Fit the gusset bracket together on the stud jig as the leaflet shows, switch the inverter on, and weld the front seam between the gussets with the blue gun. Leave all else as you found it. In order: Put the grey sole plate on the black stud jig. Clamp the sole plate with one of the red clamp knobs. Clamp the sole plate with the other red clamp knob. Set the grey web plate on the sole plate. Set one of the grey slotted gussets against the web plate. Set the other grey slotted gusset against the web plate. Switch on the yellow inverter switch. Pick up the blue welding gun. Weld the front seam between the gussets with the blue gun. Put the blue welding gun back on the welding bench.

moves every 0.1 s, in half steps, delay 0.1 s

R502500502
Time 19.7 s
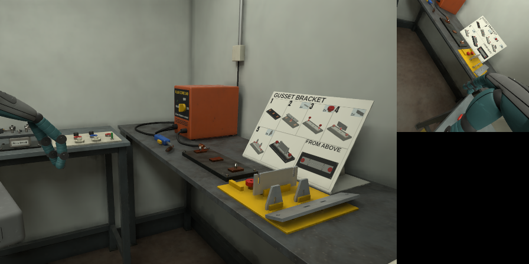C512 R442532342500600500572500569081t513490603i518589604m503589605e359486363

hold
Re507492513
hold
hold
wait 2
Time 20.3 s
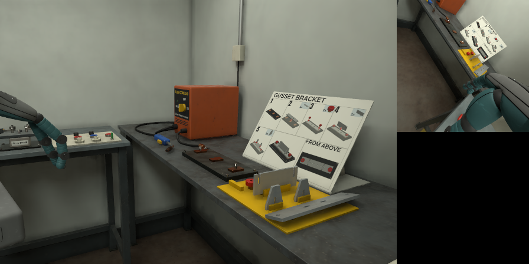C512 R442532342500600500572500569081t513490603i518589604m503589605e360485365

B501500499
B507500497
B517499493
B529499488
B540498483
B550498478
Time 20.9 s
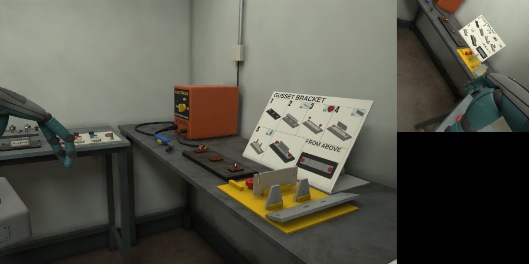C512 R446532345500600500574500567081t513490603i518589604m503589605e366484371

B559497475
B565497472
B570497470
B573496468
B574496468
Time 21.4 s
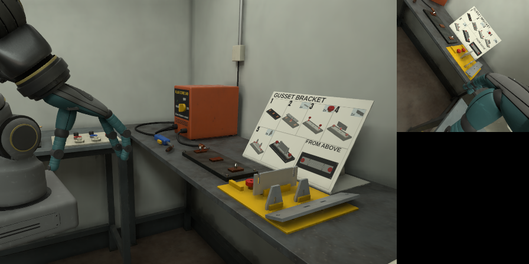C512 R465532357500600500580500560081t513490603i518589604m503589605e389484390

B573496468
B570497469
B566497472
B559497475
B551497478
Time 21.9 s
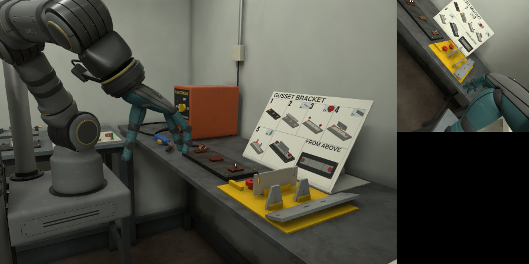C512 R488532367500600500586500552081t513490603i518589604m503589605e415485408

B541498482
B530499487
R498498500 B518500492
hold
hold
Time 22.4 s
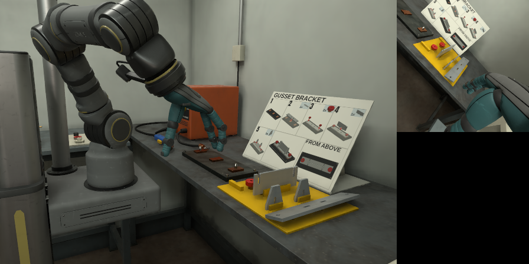C512 R499532371500600500588500547081t513490603i518589604m503589605e426484414

hold
hold
hold
R502502502
R502512502e500514500
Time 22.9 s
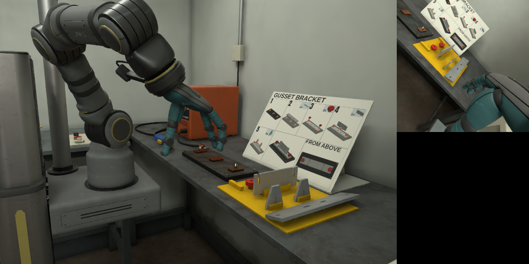C512 R499532371500600500588500547081t513490603i518589604m503589605e426484414

R502530502e500530500
R502546502e500546500
R502554502e500552500
R502550502e500552500
R502536502e500540500
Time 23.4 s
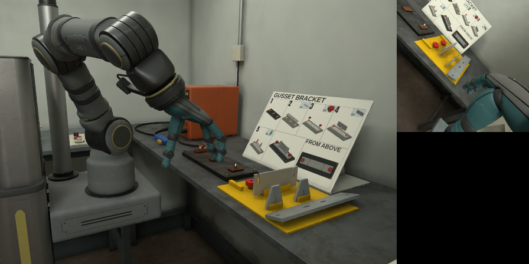C512 R499540371500600500588500547081t513490603i518589604m503589605e426493414

hold
hold
hold
hold
R524504515500514500500t500505501i500495501m500495500
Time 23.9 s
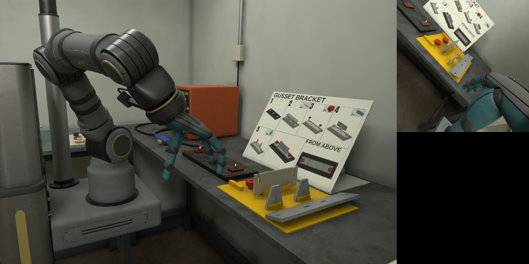C512 R499543371500600500588500547081t513490603i518589604m503589605e426495414

R550508530500528500500
R581512550500546500500i500495501m500495500
R602512562500556500500t500505500i500496500m500495500
R618516570500566500500t500509501i500495501m500498500e566456586
R632520578500572500500t500502500i500499500m500498500
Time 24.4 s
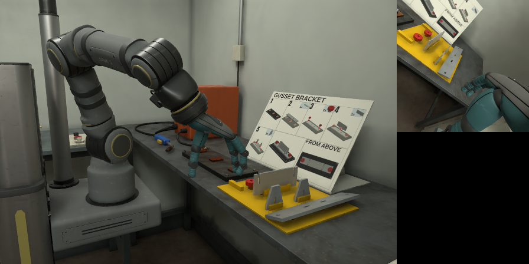C512 R514545380500600500598500518070t513498605i518581606m503582605e432489424

R636524579498576500500t500507501i500496500m500497500
R635524575498576500500t500498499i500500499m500499500
R630520570498574498500e555502506
R630516568499572496500e555514472
R632516571499572496500t500498500e573524451
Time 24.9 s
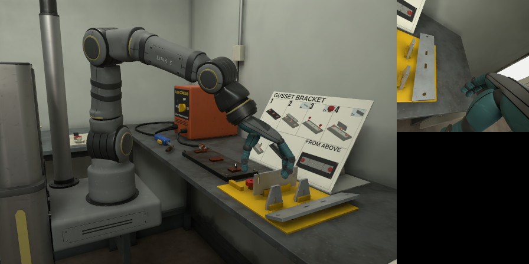C512 R541550395498600501594502465069t513499604i518580605m503581605e446487433

R638518578497576497500i500501500e605540446
R643522581498578498500e634560448
R642524579495578497500e657586459
R624536569495570497500e658598482
R600554554495558497500e637598499
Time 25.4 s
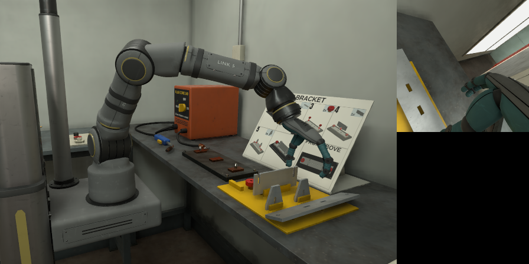C512 R569555411499600501563501423070t513498604i518581605m503581605e473500422

R565568537498540498500e598580507
R535572521498524498500e558554504
R515556511
R503532505
R500512502
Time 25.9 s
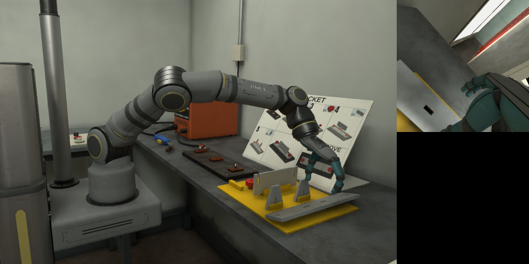C512 R578567416500600500548500412070t513498604i518581605m503581605e486511423

hold
hold
hold
R496520499
R489542498e500512480
R489562498e501520475
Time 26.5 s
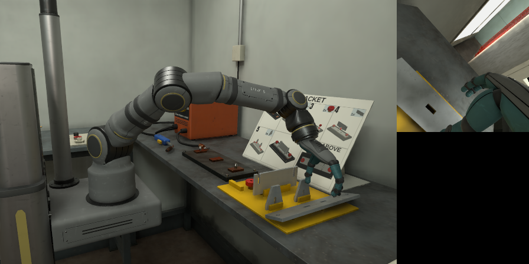C512 R577570416500600500548500412070t513498604i518581605m503581605e486511422

R491568498e505522478
R496560501
R500548500
R500528500
R502514498
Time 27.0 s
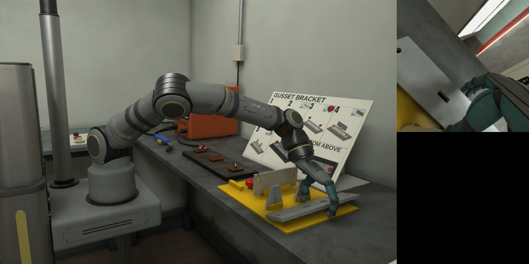C512 R576582416500600500548500412070t513498604i518581605m503581605e487515419

R503504493
R506502489
R507502486
R507502486
R507500486t500503501
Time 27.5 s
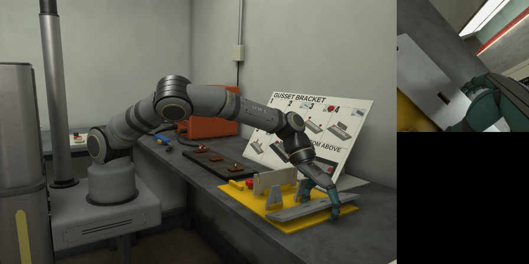C512 R577582414500600500548500412075t513494604i518581605m503581605e488516419

R507500484t500506501
R507498484t500508501
R507496484t500510502
R506492489t500511502
R503490493t500511502
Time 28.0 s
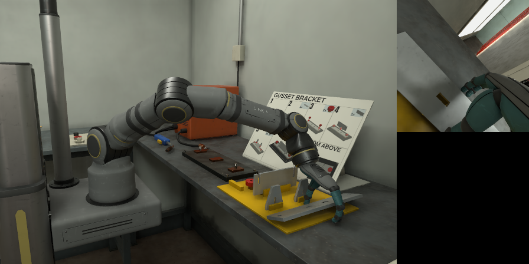C512 R578582412500600500548500412076t513492603i518581605m503581605e488517418

R498490500t500513502
R493492506t500514502
R495496505t500514502
R497498503t499513501
hold
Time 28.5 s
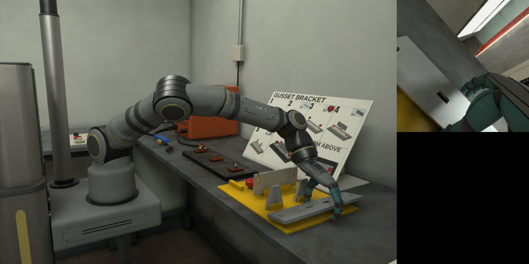C512 R577581413500600500548500412070t513499605i518581605m503581605e487516419

hold
hold
Rt500499500
Rt500494500
R501498504t500492499
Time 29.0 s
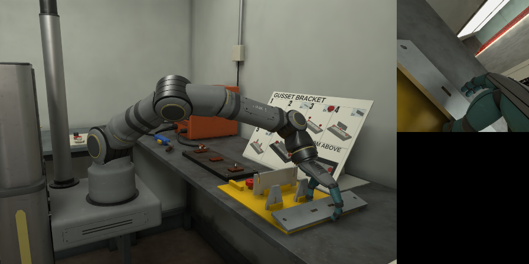C512 R577581413500600500548500412064t512505605i518581605m503581605e487516419

Rt501494499
hold
Rt500498500
hold
Rt500499500
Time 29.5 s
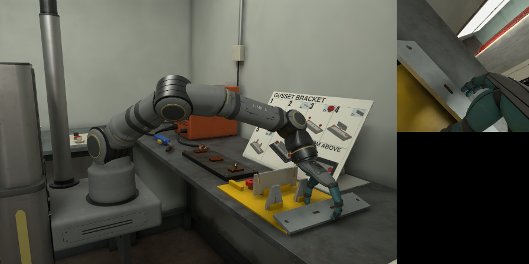C512 R577580413500600500548500412070t513498604i518581605m503581605e487516419

hold
hold
hold
hold
hold
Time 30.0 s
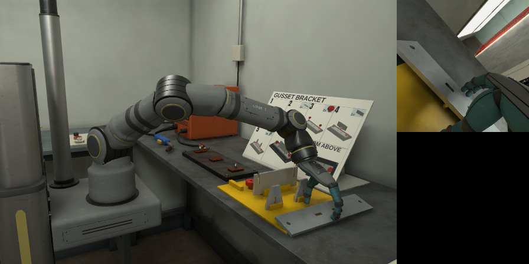C512 R577580413500600500548500412071t513498604i518581605m503581605e487516419

hold
hold
hold
R503500497507500503500
R505500495512502508500
R508502490521502512500
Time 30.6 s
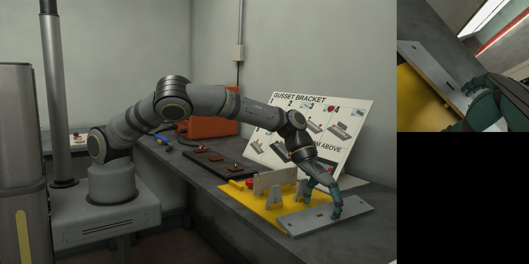C512 R577580413499600501548501412071t513498604i518581605m503581605e488517418

R508504488523502513500m500499500
R507506486525502513500
R508508488523502513500m500500501
R507510492521502512500
R505512495517502511500m500503502
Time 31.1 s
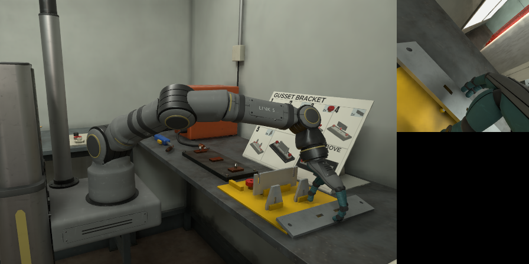C512 R579579411491598516545519413069t513498604i518581605m504578604e491523418

Rm500505502
Rm500506502
Rm500507502
Rm500508502
Rm500509502
Rt500504500i500496500m500499502
Rt500506500i500494500m500495501
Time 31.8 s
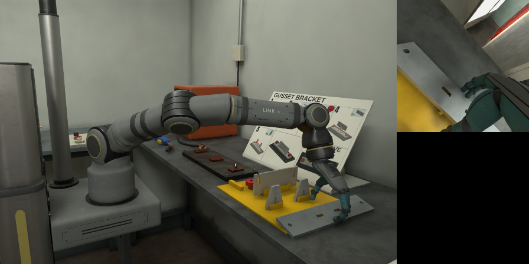C512 R579579410489597521544523413068t513498604i518581605m504577604e492524418

Rt500506500i500494500m500495501
Rt500506500i500494500m500495501
Rt500506500i500494500m500495501
Rt500505500i500494500m500495501
Rt500505500i500499500
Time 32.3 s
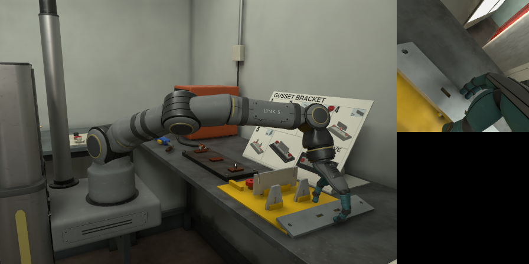C512 R579579410489597521544523413054t513507604i518573605m504573604e492524418

Rt500505500
Rt500505500m500495501
Rt500504500
Rt500504500m500500501
Rt500503500
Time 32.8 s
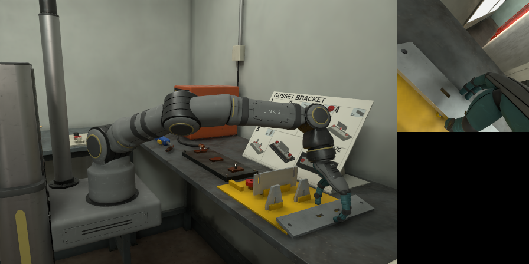C512 R579579410489597521544523413047t513514604i518573605m504573604e492524418

Rt500503500
Rt500509498i500491500m500496501
Rt501521495i499483499m500491501
Rt503530490i499476497m500488500
Rt503526492
Rt503524492
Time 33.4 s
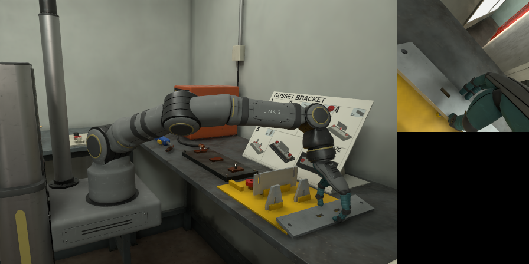C512 R579579410489597521544524413037t513521603i518573605m504568604e492525418

R502500502500500500500
hold
hold
hold
hold
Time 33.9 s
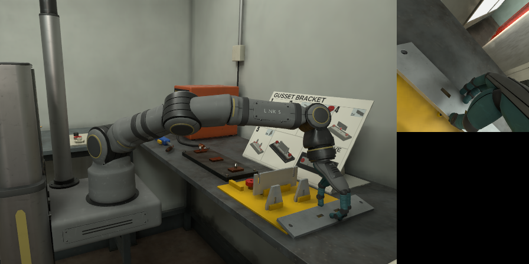C512 R580579410489597522544524413033t512522604i518574605m504562603e492525418

Rt503522492
Rt502509498i500485499m500505501
Rt501489502i500498501m500513502
Rt501478501i500505500m500515502
Rt501475500i500507500m500515501
Rt500480499i500507499m500511500
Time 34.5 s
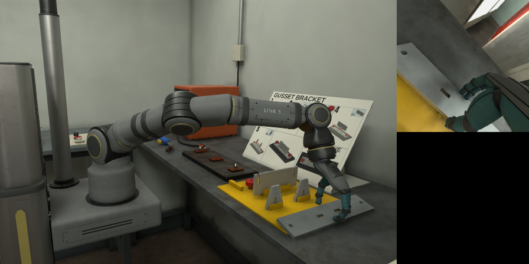C512 R580579410489597521544524413059t513505605i518577606m504575605e492525418

Rt500493499m499509500
Rt500499500m500503500
Rt500502500i500499500m500498500
Ri500499500
Rm500497500
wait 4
R500500498502500502500
hold
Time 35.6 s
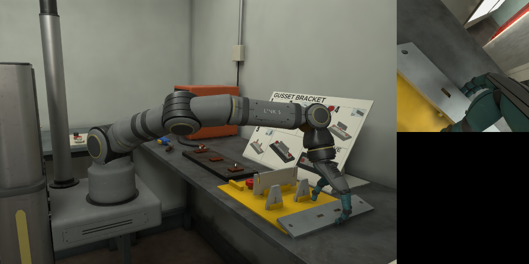C512 R580579410489597521544524413068t513499604i518579605m504580605e492525418

hold
hold
R498508502493498497500
R498516502489498494500
R500518500481498490500
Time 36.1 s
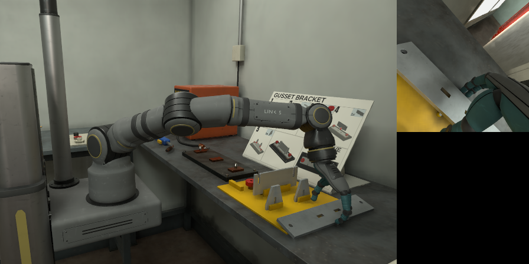C512 R579580410489597521544524414068t513499604i518579605m504580605e492524418

R502514498477498487500
R503512495475498487500
R503510495477498487500
R503508495481500490500m500502500
R503506497488500492500
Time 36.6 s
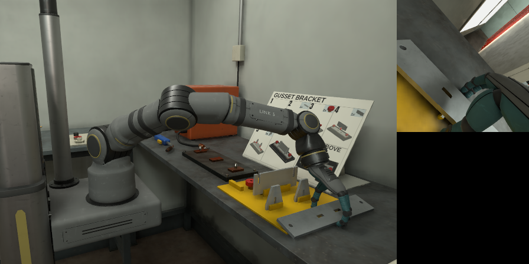C512 R580582409497600504547505412068t513499604i518579605m503578605e490520418

R503508495493500495500
R503508495
R505508493t500503501
R506508490t500505501
R507508486t500506501e505516493
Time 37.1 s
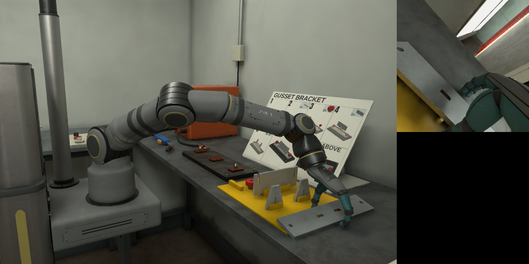C512 R581582408500600501547501412073t513494604i518579605m503580605e490520418

R507508484t500509501e504518489
R508506482
R509506484t501511501
R509504486
R508502488t501511501
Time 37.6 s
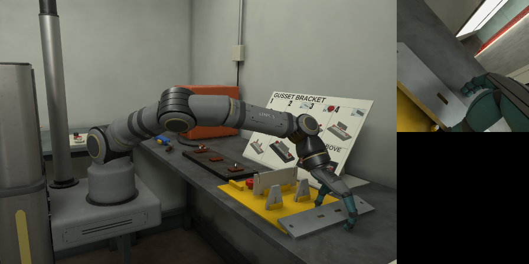C512 R582582405500600501547501412072t513495604i518579605m503580605e490523417

R506500490t501511501
R503498493t500511501
R498498502t500511501
R493498508
R494498510498500500500t500508501
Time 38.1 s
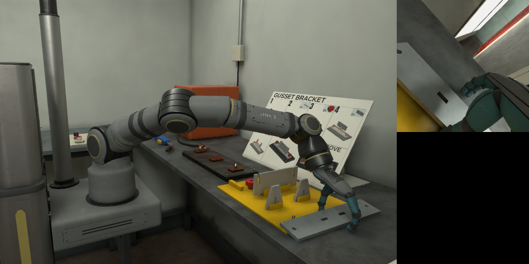C512 R582582404500600501547501412066t513501604i518579605m503580605e490522417

Rt500506501
Rt499503501
Rt499501500
Rt499500500
Rt499498500
R502502500504500501500t499497500
R502500502507502505500
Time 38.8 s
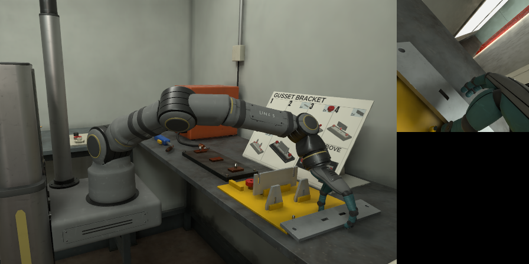C512 R582582405500600500547500412063t513504605i518579605m503580605e490522417

R502500502512502508500t499497499
R502500502514504507500t499497499
R502500500512502508500t500497499
R502500500510502506500
hold
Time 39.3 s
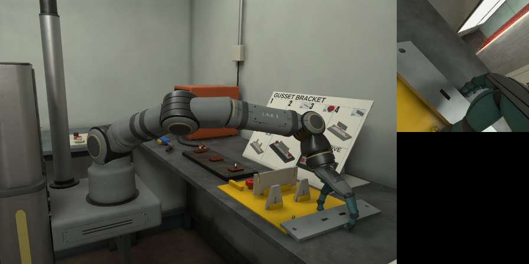C512 R582582406495600508545510411067t512500604i518579605m503580605e492525417

hold
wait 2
R500502502
R500506502
R500510502
hold
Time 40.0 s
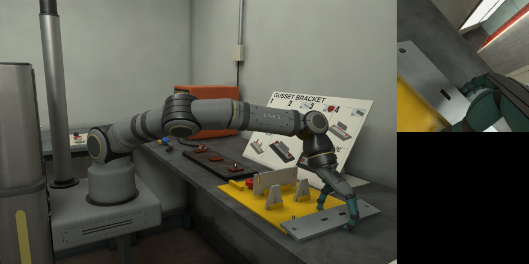C512 R582582406494599510545511411068t513499604i518579605m503580605e492526417

R500508500m500500501
R500504500
hold
Rm500500501
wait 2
Rt500506500i500494500m500495500
hold
Rt500506500i500494500m500495500
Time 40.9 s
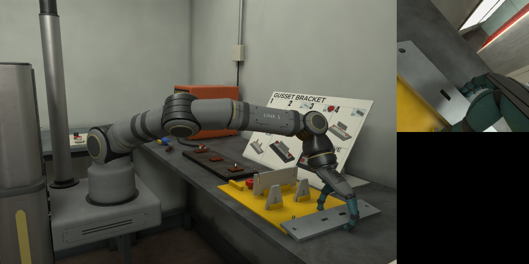C512 R582582405494599509545511411063t513502604i518576605m503578605e492526417

Rt500506500i500494500m500495500
Rt500506500i500494500m500495500
Rt500501500i500494500m500495500
Ri500499500m500495500
Rt500507500i500496500m500499500
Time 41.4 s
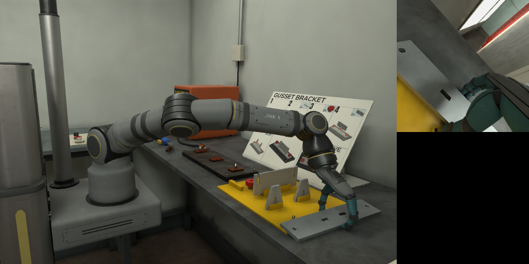C512 R582582405494599510545511411053t513506604i518571605m503572605e492526417

Rt501521498i500488499m500496499
Rt502532494i500480498m500491499
Rt503534493i499478497m500489499
Rt503534492i499476496m500488498
Rm500488498
Rt503535491
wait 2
R500500500502500502500
R500494500504500501500
R502490500509500504500
R502486500511500506500
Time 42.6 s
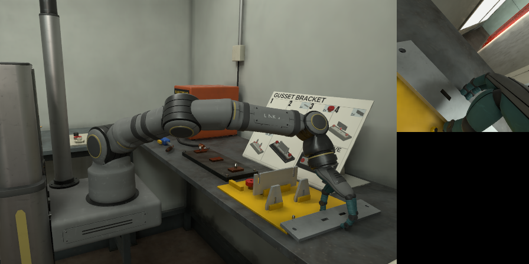C512 R582582406494599511545513412050t513508605i517571605m503571605e492526417

R502480500511498506500
R500478498513498505500
R498476498511498506500
R496480501511498506500
R491480506
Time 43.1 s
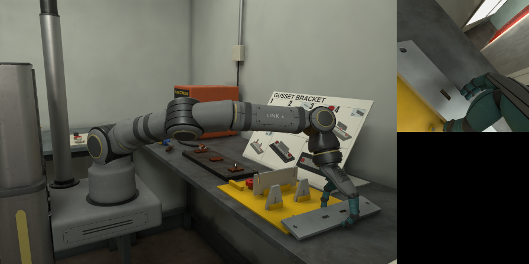C512 R582580406489597520545523414050t513509605i517571605m503572605e494529419

R486484511
R480488519
R476492524
R477496526
R478498523
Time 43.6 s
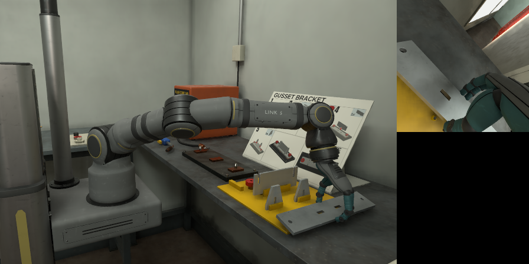C512 R579578409488597522545525414050t513509605i517571605m503572605e491525416

R485502516t502534492
R490504508
R497502503
R498502500
hold
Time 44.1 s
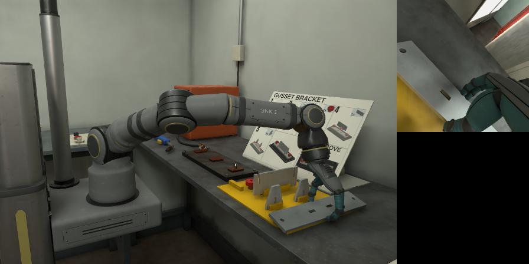C512 R577580411488597522546525414050t513509605i517571605m503572605e490523415

hold
hold
R500494500
hold
hold
hold
R500494500
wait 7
R498498500t501527494i500480497m501490498
Rt500511499i500492500m500496500
Rt500499500i500501500m500501500
Rt500499500
